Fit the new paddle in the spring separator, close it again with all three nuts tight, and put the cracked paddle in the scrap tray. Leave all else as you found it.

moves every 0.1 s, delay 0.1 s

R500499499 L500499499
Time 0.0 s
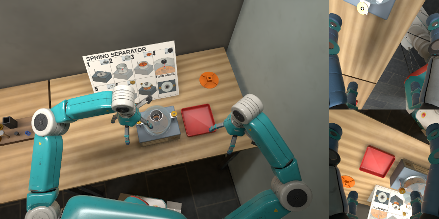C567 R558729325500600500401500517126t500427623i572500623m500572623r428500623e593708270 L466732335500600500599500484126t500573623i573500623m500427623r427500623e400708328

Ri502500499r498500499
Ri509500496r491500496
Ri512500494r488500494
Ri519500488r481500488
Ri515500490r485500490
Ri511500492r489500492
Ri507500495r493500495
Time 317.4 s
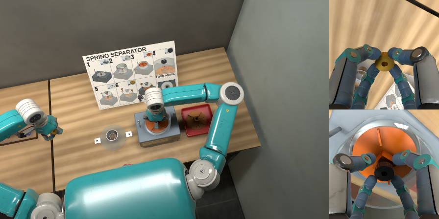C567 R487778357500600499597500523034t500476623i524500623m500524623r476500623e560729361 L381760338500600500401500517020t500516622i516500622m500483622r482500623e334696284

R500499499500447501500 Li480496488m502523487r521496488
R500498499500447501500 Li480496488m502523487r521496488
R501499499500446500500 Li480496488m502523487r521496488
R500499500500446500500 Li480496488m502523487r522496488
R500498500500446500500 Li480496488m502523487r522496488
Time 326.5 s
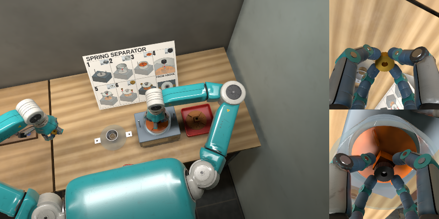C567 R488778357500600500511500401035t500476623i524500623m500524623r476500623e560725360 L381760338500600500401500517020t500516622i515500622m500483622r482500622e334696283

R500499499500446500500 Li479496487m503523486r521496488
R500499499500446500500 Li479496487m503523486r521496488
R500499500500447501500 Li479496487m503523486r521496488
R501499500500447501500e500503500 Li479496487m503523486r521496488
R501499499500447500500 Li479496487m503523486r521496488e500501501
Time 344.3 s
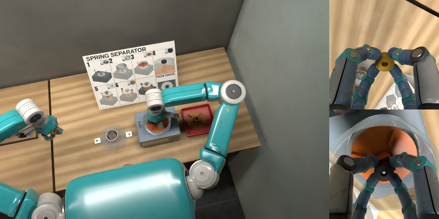C567 R488779357500600501412500452026t500480623i520500623m500519623r481500623e560721360 L381760338500600500401500517020t500516622i515500622m500483622r482500622e334697283

Rt500497500i503500500m500503500 Li480495488m502523486r521495489
Rm500503500r497500500 Li480495488m502523486r521495489
Rt500499500i501500500r497500500 Li480495488m502523486r521495489
Ri501500500m500502500 Li480495488m502523486r521495489
Rt500499500 Li480495488m502523486r521495489
R500498499500491500500i501500500 Li480495488m502523486r521495489
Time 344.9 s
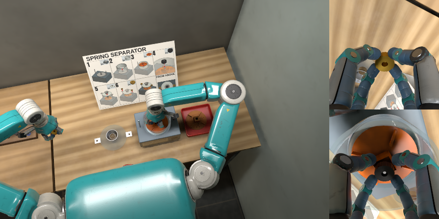C567 R488779357500600501412500452034t500476623i523500623m500523623r476500623e560721360 L381760338500600500401500517020t500516622i515500622m500483622r482500622e334697283

R500498499500479500500 Li480495488m502523486r521495489
R500499499500465500500 Li480495488m502523486r521495489
R500499499500455500500 Li480495488m502523486r521495489
R500499499500450500500 Li480495488m502523486r521495489
R500499500500449500500 Li480495488m502523486r521495489
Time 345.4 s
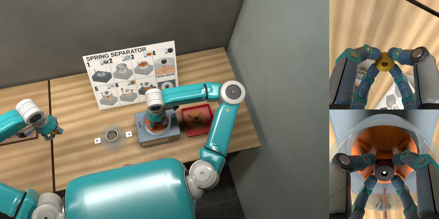C567 R488779357500600500452500412034t500476623i524500623m500524623r476500623e560723360 L381760338500600500401500517020t500516622i515500622m500483622r482500622e334697283

R500499500500448500500 Li480495488m502523486r521495489
R500499499500448500500e501504501 Li480495488m502523487r521495489
R500499499500449500500 Li480495488m502523487r521495489e499501501
R501499499500449500500 Li480495488m502523486r521495489
R501499499500448500500 Li480495488m502523486r521495489
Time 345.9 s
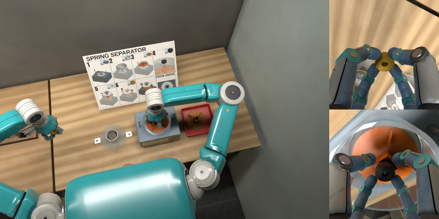C567 R488779357500600500553500415034t500476623i524500623m500524623r476500623e560727361 L381761338500600500401500517020t500516622i515500622m500483622r482500622e334697284

R500498500500448501500e500503500 Li480495488m502523486r520495489
R501499499500448500500 Lt500484490i480495488m502523486r520495489
R501499499500448500500 Li480495488m502523487r521495489
R500499499500448500500 Li480495488m502523486r521495489
R500499499500448500500 Li480495488m502523486r521495489
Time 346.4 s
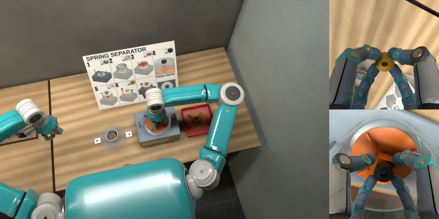C567 R488779357500600499600500495034t500476623i524500623m500524623r476500623e560729361 L381760338500600500401500517020t500516622i515500622m500483622r482500622e334697284

R500499499500448500500 Li480495488m502523486r520495489
R500498499500448500500e499501501 Li480495488m502523486r520495489
R499498499500449500500 Li480495488m502523486r521495489e500500500
R499498499500449500500 Li480495488m502523486r521495489
R500498499500449501500 Li480495488m502523486r521495489
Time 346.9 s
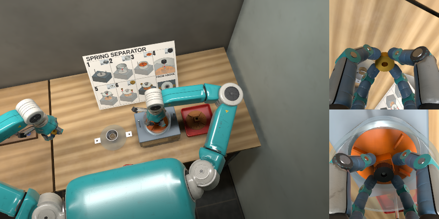C567 R487779357501600500562500579034t500476623i524500623m500524623r476500623e559730361 L381760338500600500401500517020t500516622i515500622m500483622r482500622e334697283

R501500499500448500500 Li480495488m502523486r521495489
R500499500500448500500 Li480495488m502523486r521495489
R500498499500448500500 Li480495488m502523486r521495489
R500498499500448500500 Li480495488m502523486r521495489
R500499499500449500500 Lt500484491i480495488m502523486r521495489
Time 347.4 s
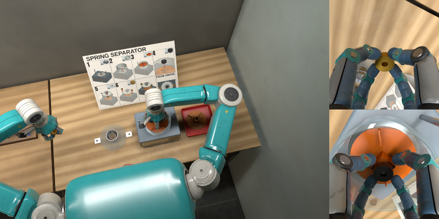C567 R488779357500600500470500596034t500476623i524500623m500524623r476500623e559734362 L381760338500600500401500517020t500516622i515500622m500483622r482500622e334697284

R500499499500449500500 Li480495488m502523486r521495489
R501499499500449500500 Li480495488m502523486r521495489
R501499500500456500500 Li480495488m502523486r521495489
R500499500500466500500 Li480495488m502523486r521495489
R500499499500480500500 Li480495488m502523486r521495489
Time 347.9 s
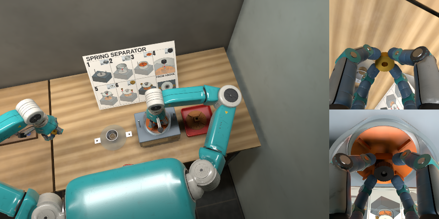C567 R488779357500600500412500547034t500476623i524500623m500524623r476500623e559736362 L381760338500600500401500517020t500516622i515500622m500483622r482500622e334697284

R500498499500492500500 Li480495488m502523486r521495489
Li480495488m502523486r521495489
Li480495488m502523486r521495489
Rt500502500i498500500m500498500r503500500 Li480495488m502523486r521495489
Rt500510500i490500500m500490500r511500500 Li480495488m502523486r521495489
Rt500503499i495500498m500495498r506500498 Li480495488m502523486r521495489
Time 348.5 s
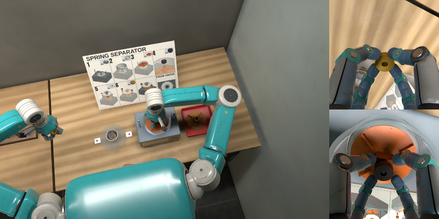C567 R488779357500600500407500536029t500479623i522500623m500522623r479500623e559736362 L381760338500600500401500517020t500516622i515500622m500483622r482500622e334697284

Rt500501500i499500500m500499500r502500500 Li480495488m502523486r521495489
Ri501500500m500498500r501500500 Li480495488m502523486r521495489
Rt500510497i488500496m500488496r513500495 Li480495488m502523486r521495489
Rt500518491i476500487m500476487r525500486 Li480495488m502524486r521495489
Rt500518491i475500486m500476486r526500484 Li480495488m502524486r521495489
R500499499t500515492i479500488m500480488r523500486 Li480495488m502523486r521495489
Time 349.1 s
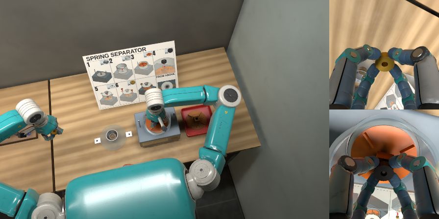C567 R488779357500600500407500536021t500482622i517500622m500516622r483500623e559736362 L381760338500600500401500517020t500516622i515500622m500483622r482500622e334697284

Ri480500489r523500487 Li480495488m502523486r521495488
Rr522500488 Li480495488m502523486r521495489
Li480495488m502524486r521495489
Li480495488m502524486r521495489
R500499499500501500500 Li480495488m502523486r521495488
R500499499500509500500 Li480495488m502523486r521495488
R500499499500518500500 Li480495488m502523486r521495488
R500499499500524500500 Li480495488m502524486r521495489
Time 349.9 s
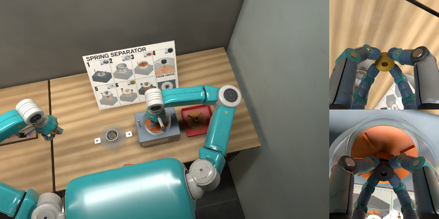C567 R488779357500600500409500541020t500482622i517500622m500516622r483500623e559736362 L381760338500600500401500517020t500516622i515500622m500483622r482500622e334697284

R500499499500526500500e500496500 Li480495488m502524486r521495489
R500499499500526500500t500517491i478500487m500479487r524500486 Li480495488m502523486r521495489
R500499499500526500500t500518490i476500486m500477486r525500485 Li480495488m502523487r521495489
R500498499500526500500t500519489i475500484m500475484r527500483 Lt500484492i480495488m502523486r521495489
R500498499500526500500i474500484 Li480495488m502524486r521495489
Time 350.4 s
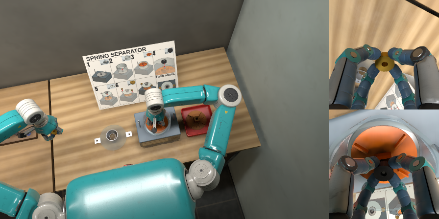C567 R488779357501600500441501581020t500482622i517500622m500516622r484500623e559734362 L381760338500600500401500517020t500516622i515500622m500483622r482500622e334698283

R500498499500526500500t500519489 Li480495488m502524486r521495489
R500498499501525500500r527500482 Li480495488m502524486r521495489
R500498499501525500500 Li480495488m502524486r521495489
R500498499500526500500 Li480495488m502523486r521495489
R500498499500526500500 Li480495488m502523486r521495489
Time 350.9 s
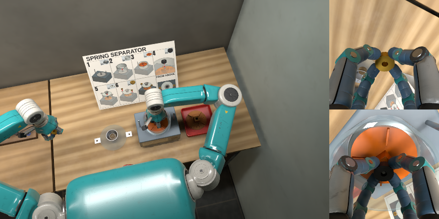C567 R488779357501600500480500598020t500483622i517500622m500516622r483500623e559734362 L381760338500600500401500517020t500517623i515500622m500483622r482500622e334698283

R500498499500525500500 Li480495488m502523486r521495489
R500498499500525500500 Li480495488m502523486r521495489
R499498499500526500500 Li480495488m502523486r521495489
R499498499501526500500 Lt500484491i480495488m502523486r521495489
R500498499501526501500t500520488i473500482m499473482r529500481 Li480495488m502523486r521495489
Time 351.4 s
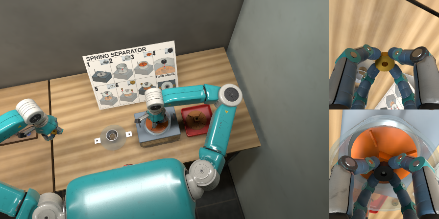C567 R488779357501600499528501596020t500483622i517500622m500516622r483500623e559733362 L381760338500600500401500517020t500517623i515500622m500483622r482500622e334698283

R500498499500526501500t500521488i472500482r530500480e502495498 Li480495488m502523486r521495489
R499498499500525500500m499473481 Li480495488m502523486r521495489e500496500
R499498499500525500500m499473481 Li480495488m502523486r521495489
R499498499500526500500 Li480495488m502523486r521495489
R499498499500526500500e500493500 Li480495488m502523486r521495489
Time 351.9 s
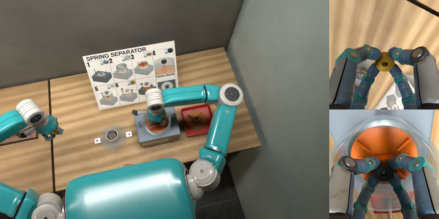C567 R488779357500600499572501569020t500483622i517500622m500516622r484500622e560732361 L381761338500600500401500517020t500517622i515500622m500483622r482500622e334697284

R499498499501526500500 Li480495488m502523486r521495489
R499498499500525500500 Li480495488m502523486r521495489
R499498500500525501500 Li480495488m502523486r521495489
R499498500500526500500 Li480496488m502523486r521495489
R499498500501526500500 Li480496488m502523486r521495489
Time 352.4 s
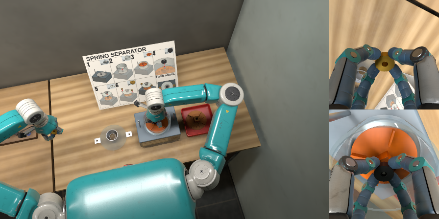C567 R488779357500600499596501528020t500483622i517500622m500516622r483500623e560730361 L381760338500600500401500517020t500517622i515500622m500483622r482500622e334697283

R499498500501526500500 Li480496488m502523486r521495489
R499498500500526500500 Li480496488m502523486r521495489
R499498500500526500500 Li480496488m502523486r521495489
R499498500500525500500 Li480496488m502523486r521496488
R499498500501525500500m499472481 Li480496488m502523486r521496488
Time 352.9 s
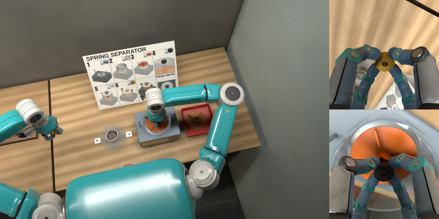C567 R488779357500600499598500480020t500483622i517500622m500516622r484500623e560729361 L381760338500600500401500517020t500517622i515500622m500483622r482500622e334697283

R499498500501526500500 Li480496488m502523486r521496488
R499498500501526501500t500521487i472501481m499473481r529501480 Li480496488m502523486r521496489
R499498500500526500500i472501481m499472481r529501481 Li480496488m502523486r521496489
R499498500500520500500 Li480496488m502523486r521496489
R499498500500513500500 Li480496488m502523486r521496489
